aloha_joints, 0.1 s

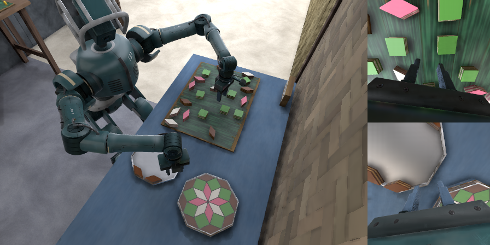R joints 108 29 -112 74 -71 82 -101, 558 -187 65, 0 0 -100, 63 77 0, 41. L joints 109 50 -109 90 -78 86 35, 502 282 65, -1 0 -100, -6 -100 0, 41. Torso joints 254. Base. Camera 816 -472 902, -36 48 -80, 80 59 0
[1.899, 0.864, -1.905, 1.579, -1.359, 1.496, 0.611, 0.37, 1.881, 0.511, -1.958, 1.287, -1.241, 1.434, -1.758, 0.37, 0.254, 0.000, 0.000, 0.000]

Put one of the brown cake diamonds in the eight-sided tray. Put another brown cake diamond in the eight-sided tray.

[1.900, 0.867, -1.904, 1.582, -1.358, 1.495, 0.612, 0.37, 1.883, 0.511, -1.959, 1.290, -1.242, 1.434, -1.755, 0.37, 0.254, -0.003, 0.027, 0.098]
